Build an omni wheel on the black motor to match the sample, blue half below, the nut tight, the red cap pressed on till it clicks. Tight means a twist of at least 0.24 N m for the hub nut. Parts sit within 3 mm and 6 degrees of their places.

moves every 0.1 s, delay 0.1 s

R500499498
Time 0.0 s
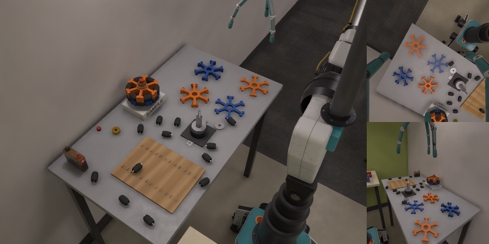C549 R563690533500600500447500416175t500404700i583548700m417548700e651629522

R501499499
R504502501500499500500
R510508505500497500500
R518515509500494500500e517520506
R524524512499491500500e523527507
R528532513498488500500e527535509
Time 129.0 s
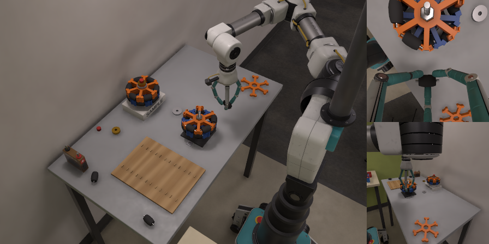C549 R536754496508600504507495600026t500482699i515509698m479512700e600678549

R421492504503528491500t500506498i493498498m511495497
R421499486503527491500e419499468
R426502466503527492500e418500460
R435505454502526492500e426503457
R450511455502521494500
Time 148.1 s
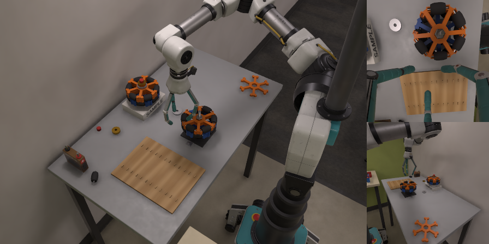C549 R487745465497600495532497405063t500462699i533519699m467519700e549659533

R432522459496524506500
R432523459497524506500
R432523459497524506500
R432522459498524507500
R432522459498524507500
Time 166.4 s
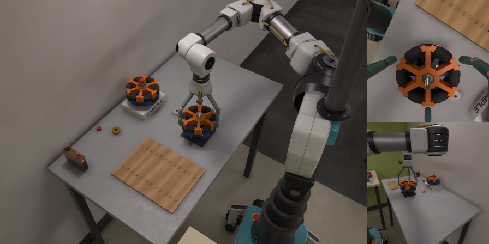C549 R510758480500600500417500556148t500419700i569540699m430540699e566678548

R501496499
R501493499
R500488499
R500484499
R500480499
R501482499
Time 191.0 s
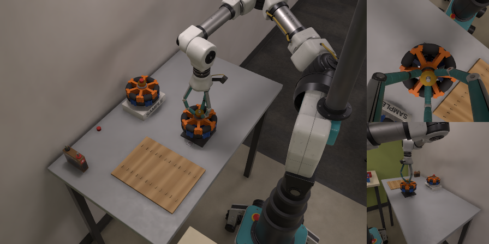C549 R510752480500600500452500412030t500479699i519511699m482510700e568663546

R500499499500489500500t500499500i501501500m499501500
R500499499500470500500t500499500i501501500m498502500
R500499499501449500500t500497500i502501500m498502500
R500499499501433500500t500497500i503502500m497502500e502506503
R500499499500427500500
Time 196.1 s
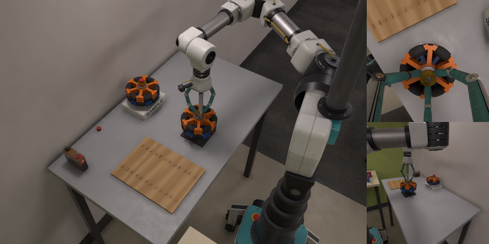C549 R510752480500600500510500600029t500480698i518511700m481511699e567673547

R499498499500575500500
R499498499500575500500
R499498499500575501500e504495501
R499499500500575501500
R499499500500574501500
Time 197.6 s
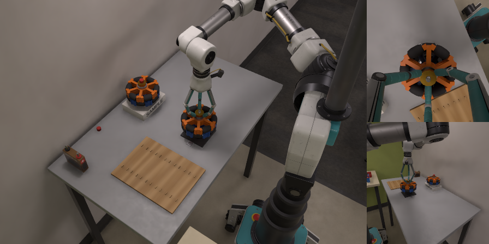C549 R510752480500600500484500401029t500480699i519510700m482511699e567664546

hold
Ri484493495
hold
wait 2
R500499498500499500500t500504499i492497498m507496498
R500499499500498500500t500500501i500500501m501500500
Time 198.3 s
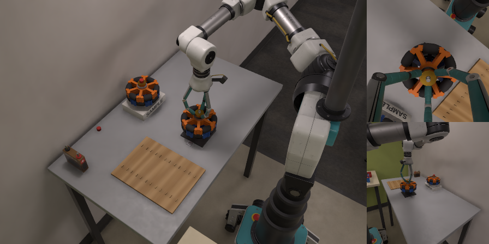C549 R510752480500600500452500412029t500479699i519511700m482511699e568663546

R500499499500495500500t500499500i501500500m499500500
R501499499500490500500t500499500i501501500m499501500
R501499499501471500500t500498499i501501499m498501499
R500499499501450500500t500497500i502501500m498502500e501504502
R500499498500433500500t500497500i503501500m497502500
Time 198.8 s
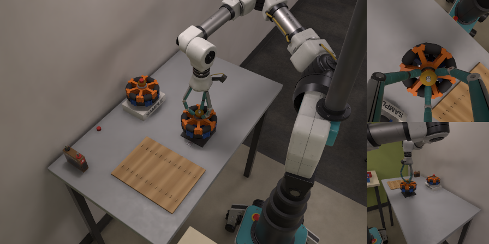C549 R510752480500600500463500407034t500477699i521512700m480512700e568664546

R500499498500427500500i503501499
R500500498500425500500t500499500i502501500
R499499499500424500500t500499500e502507503
R500499499500424500500t500499500m499500500
R500498498500424500500t500499500i499500500
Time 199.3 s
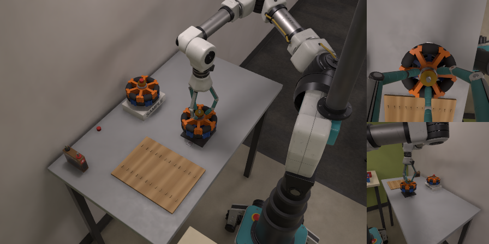C549 R510753480500600500559500419041t500474699i525514700m477514700e567667547

R500498498500424501500
R500499498500424500500e501507502
R500499498501424500500
R501499498501425500500
R501499498500425500500e502506502
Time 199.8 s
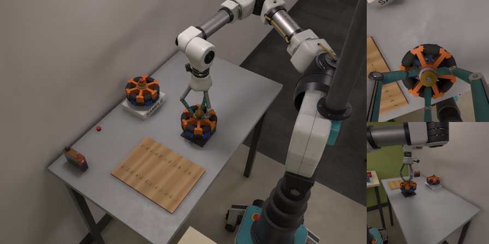C549 R510752480500600500599500515042t500473699i524514700m476514700e567669547

R501499498500425500500
R501499498500424500500
R501499498500424500500e502507502
R501499498500424500500
R501499499500424500500e503505502
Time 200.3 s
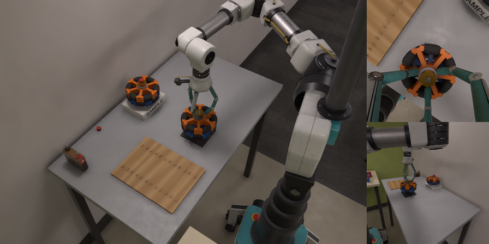C549 R510752480500600500533500594042t500473699i524514700m476514700e566672547

R501499499500424500500
R501499499500424500500
R501499499500424500500e503506502
R501499499500424500500
R501499499500424500500
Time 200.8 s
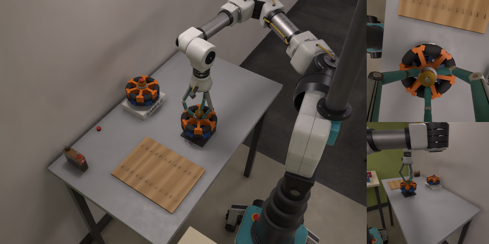C549 R510752480500600500432500573042t500473699i524514700m476514700e567674548

R501499499500425500500e503505502
R501499499501425500500
R500498499501428500500
R500498499501448500500
hold
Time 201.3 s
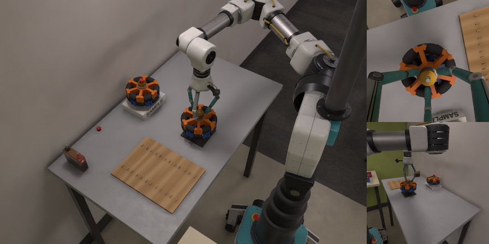C549 R510752480500600500403500474042t500473699i524514700m476514700e567676548

R501500499500490500500
hold
R501499498
Re502497500
hold
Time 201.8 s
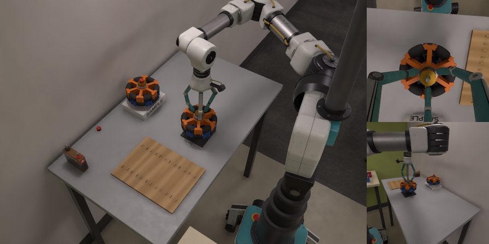C549 R510752480500600500413500451042t500473699i524514700m476514700e567677548

hold
hold
R500499499500502500500t500504500i495497500m504497500
R500499499500503500500
R500499499500505500500t500504500i495497500m504497500
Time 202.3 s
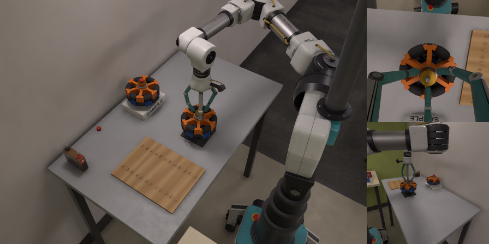C549 R510752480500600500413500451040t500474699i523513700m477513700e567676548

R501499498500507500500t500504500i495497500m505498500
R501499498500511500500t500504500i499499499m505498500
R501499498500517500500t500501500i496498499m503498499
R501499498500535500500t500505498i491495497m508494497
R500499498500553500500t500507497i488494496m510492496e502499501
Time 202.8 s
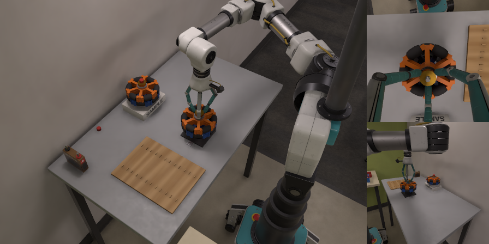C549 R510752480500600500407500463032t500478700i520511700m481512700e567676548

R500499498500567500500t500507498
R500499498500572500500i490495497e503495501
R500499498500574500500i490496497
R500499498500574500500
R500499498500574500500e503495501
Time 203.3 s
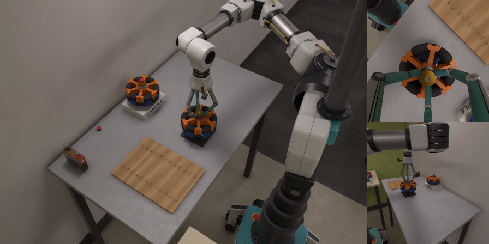C549 R510752480500600500412500548030t500478699i518510699m481511700e567674548

R500499498500574500500t500507498i490494497m510491496
R500499498500575501500t500508498i489493497m512490496
R500499498500575501500t500509497i488492496m513490495
R499499498500575501500t500510497m514489494e503497501
R499499498500574500500
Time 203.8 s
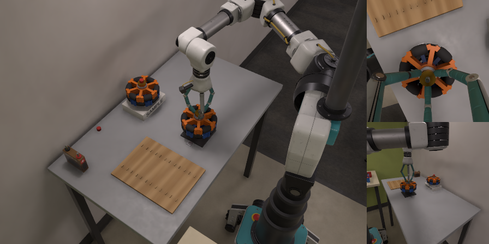C549 R510753480500600500499500600030t500479699i517511699m481511700e567673547

R499499498500574500500m513489495e502494500
R499499498500574500500
R499498499500575500500
R499498499500575501500e503494500
R499499499500575501500
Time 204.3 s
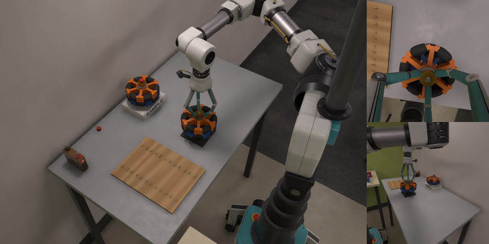C549 R510753480500600500587500549029t500479698i517511699m481511699e567671547

R499499499500575501500
R499499499500575500500e503495501
R499499499500574500500
R499498499500574500500
R500499499500574501500
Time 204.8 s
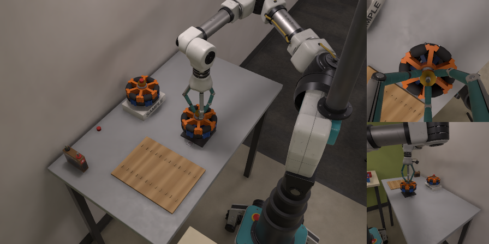C549 R510753480500600500585500447030t500479698i518511699m481511699e567668547

R500499500500575501500e505493500
R500499500500575500500
R500499500500575500500
R500499499500571500500
R500498499501551500500e503494501
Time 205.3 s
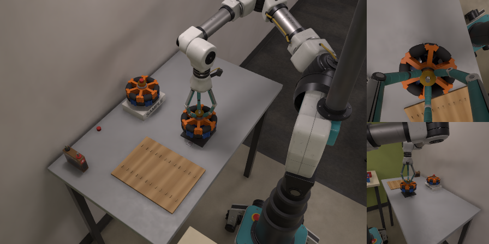C549 R510753480500600500495500400029t500479699i518510699m481511699e567665546

hold
Rt500508498i489494496m511489495
R500499499500502500500t500509498i487493496m512489495
Ri486493496m513488495
hold
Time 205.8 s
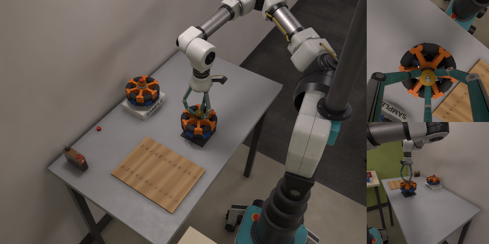C549 R510753480500600500452500412030t500479699i518510699m482511699e567664546

Rt500505499i493496498m506494498
R501499500500499500500t500501500i501500500m500501500
R501499500500497500500t500499500m499501500
R501499500500494500500t500498500i501501500m498501500
R500499499501481500500t500497500i501501500m498500500
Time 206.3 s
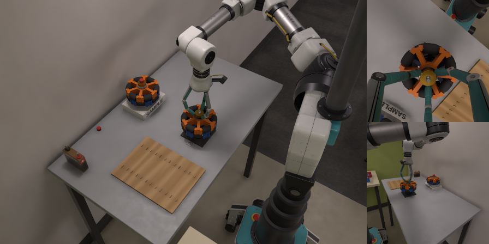C549 R510753480500600500454500411033t500478699i520512700m480512699e568664546

R500499499501460500500t500497500i502501500m498501500
R500499498500440500500i503500500m498501500e502506503
R500499498500429500500
R500499499500425500500i502501500
R500499499500424500500t500499500m499500500
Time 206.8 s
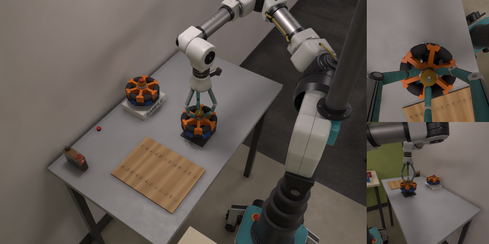C549 R510753480500600500519500402039t500474699i523513700m478513700e567665546

R500499499500424500500e503508502
R500499498500425500500t500499500
R500498498500425500500
R500499497500424500500e501507502
R500499498500424500500t500499500
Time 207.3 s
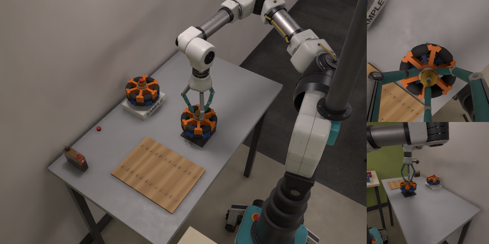C549 R510753480500600500596500471041t500473699i524514700m477513700e567669547

R500499498500424501500
R501499498500424501500e503504502
R501499498500424500500
R501498498500424500500
R501499498500425500500
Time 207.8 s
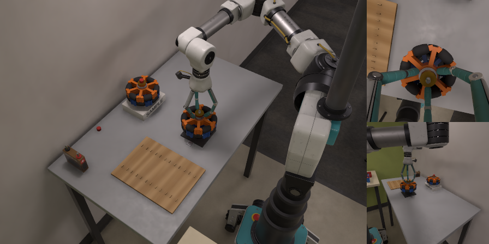C549 R510753480500600500569500572042t500472699i524514700m477513700e567671547

R501499498500425500500e503507503
R501499499500425500500
R501499498500424500500
R501499498500424500500e503504502
R501499499500424500500
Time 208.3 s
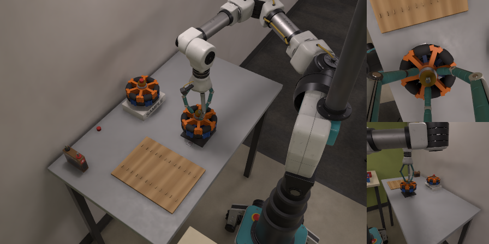C549 R510753480500600500469500595042t500472699i524514700m477513700e567673547

R501499499500424500500
R501499499500424500500
R501499500500424500500e503505502
R501499500500424500500
R501499499500424500500
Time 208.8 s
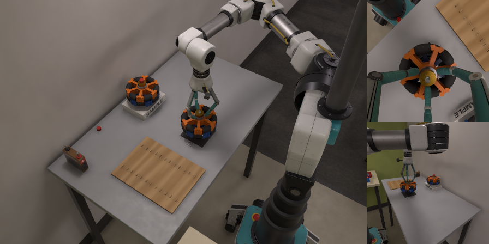C549 R510753480500600500401500517042t500472699i524514700m477513700e567675548

R500499499500437500500
R500499498500461500500
hold
R501499498501495500500
hold
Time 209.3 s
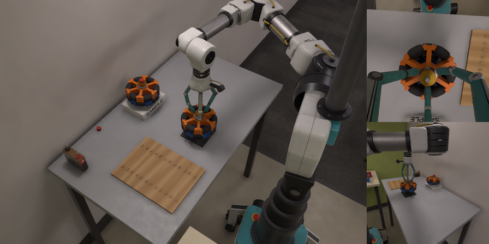C549 R510753480500600500412500452042t500472699i524514700m477513700e567677548

hold
R500499499500502500500t500502500i496498499m503499500
R500499499500503500500t500504500i495497499m504498500
R500499499500505500500i495497500m504498500
R501499499500507500500t500504500i496498500m504497500e503498501
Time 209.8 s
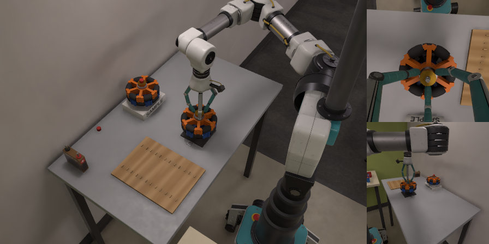C549 R510753480500600500412500453035t500475699i521512699m480512700e567677548

R501499499500511500500t500504500i501500500m504497500
R501499499500517500500t500504501i501501500m500499500
R501499498500535500500t500501500i496498499m503498499
R501499498500553501500t500504498i490495497m508494497e504496501
R500499497500567501500t500503498i492495498m508494497
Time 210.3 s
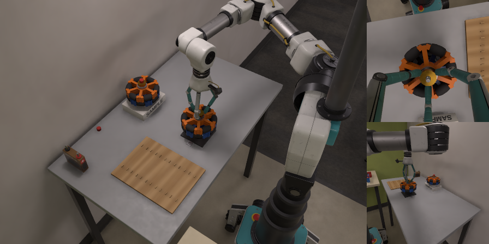C549 R510753480500600500402500479032t500478700i520511700m481512700e567676548

R500498497500572501500t500505498i492497498m509493497
R500499497500574500500t500506499i491497498m510493497
R500499498500574500500t500508498i490496497m512492496e501497500
R500498498500574500500t500509498i489495497m514492496
R499498498500574500500t500509497i488494496m515491495
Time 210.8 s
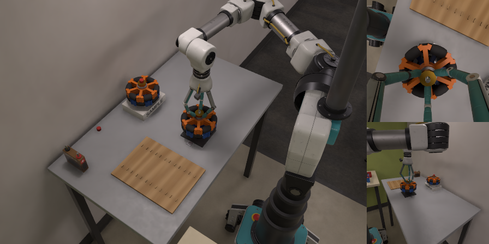C549 R511753480500600500432500573030t500479699i518510699m481511700e567675548

R499498498500575501500t500510497i487494496m516490494e503496501
R499499498500575501500
R499498498500575501500m515490495e504494501
R498498499500574500500
R498498499500574500500
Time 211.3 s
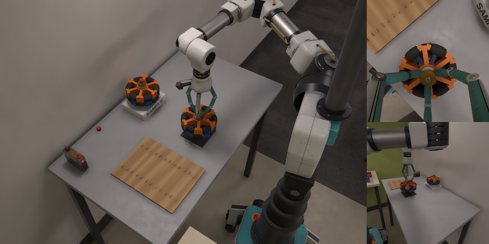C549 R510753480500600500531500595029t500479699i518511699m481511700e567673547

R499499499500575500500e504494501
R499499499500575501500
R499498500500575501500
R499499500500574501500
R499498500500575500500t500508498i487492496m516490494e503494501
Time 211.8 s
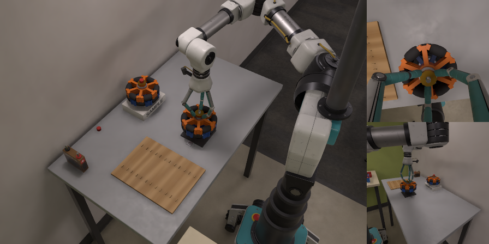C549 R510753480500600500598500519029t500480699i518511699m481511700e567670547

R500498500500575500500
R500498500501575500500
R500499500501574500500
R500499500500574500500i485493495
R501499500500574500500e505493501
